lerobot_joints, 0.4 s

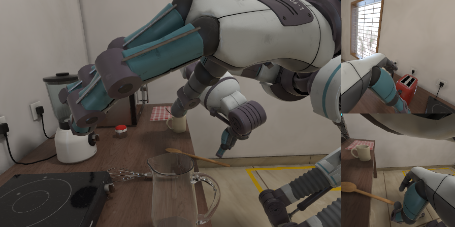R joints 140 4 -110 125 -67 103 65, 435 6 60, 33 -20 -92, -51 -86 1, 21, tips 24 29 133, 25 87 135, 9 55 93. L joints 55 63 29 126 48 -86 76, 655 541 411, 71 -28 -64, -56 -77 -29, 119, tips 21 14 152, 30 -130 154, 6 -130 154. Torso joints 282. Camera 628 753 467, 1 -95 -31, -100 1 -4
{"right_j1.pos": 140.2, "right_j2.pos": 4.0, "right_j3.pos": -110.3, "right_j4.pos": 125.4, "right_j5.pos": -67.2, "right_j6.pos": 103.3, "right_j7.pos": 64.9, "right_grip.pos": 17, "right_thumb_x.pos": 24.2, "right_thumb_y.pos": 29.4, "right_thumb_z.pos": 132.9, "right_index_x.pos": 25.1, "right_index_y.pos": 86.5, "right_index_z.pos": 135.2, "right_middle_x.pos": 8.5, "right_middle_y.pos": 54.5, "right_middle_z.pos": 92.7, "left_j1.pos": 54.7, "left_j2.pos": 62.7, "left_j3.pos": 28.9, "left_j4.pos": 125.8, "left_j5.pos": 47.9, "left_j6.pos": -85.7, "left_j7.pos": 75.8, "left_grip.pos": 100, "left_thumb_x.pos": 21.4, "left_thumb_y.pos": 13.5, "left_thumb_z.pos": 151.9, "left_index_x.pos": 29.9, "left_index_y.pos": -129.6, "left_index_z.pos": 153.6, "left_middle_x.pos": 5.8, "left_middle_y.pos": -130.1, "left_middle_z.pos": 154.5, "t1.pos": 281.7}

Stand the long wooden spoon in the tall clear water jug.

{"right_j1.pos": 136.3, "right_j2.pos": 3.2, "right_j3.pos": -114.5, "right_j4.pos": 123.9, "right_j5.pos": -72.4, "right_j6.pos": 101.4, "right_j7.pos": 65.2, "right_grip.pos": 18, "right_thumb_x.pos": 24.2, "right_thumb_y.pos": 28.4, "right_thumb_z.pos": 133.2, "right_index_x.pos": 24.9, "right_index_y.pos": 86.6, "right_index_z.pos": 135.2, "right_middle_x.pos": 8.5, "right_middle_y.pos": 54.5, "right_middle_z.pos": 92.8, "left_j1.pos": 54.6, "left_j2.pos": 62.6, "left_j3.pos": 29.1, "left_j4.pos": 125.9, "left_j5.pos": 48.0, "left_j6.pos": -85.8, "left_j7.pos": 75.7, "left_grip.pos": 100, "left_thumb_x.pos": 21.4, "left_thumb_y.pos": 13.5, "left_thumb_z.pos": 151.9, "left_index_x.pos": 30.0, "left_index_y.pos": -129.6, "left_index_z.pos": 153.6, "left_middle_x.pos": 5.8, "left_middle_y.pos": -130.1, "left_middle_z.pos": 154.5, "t1.pos": 281.7}
